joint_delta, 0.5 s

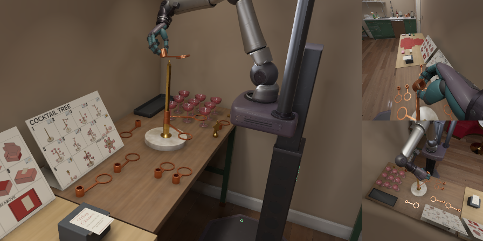R joints 7 28 0 78 46 92 -63, 497 95 486, -51 25 -82, 47 88 -2, 21, tips 14 29 123, 23 67 125, 5 62 125, -11 43 56, -22 42 51. Torso joints 779. Base. Camera -151 1326 775, 37 -84 -41, -90 -42 6

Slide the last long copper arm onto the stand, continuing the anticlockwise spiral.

R574549483442478568443485t506527489i498484495m501488494r500500500l501499500 B500500500
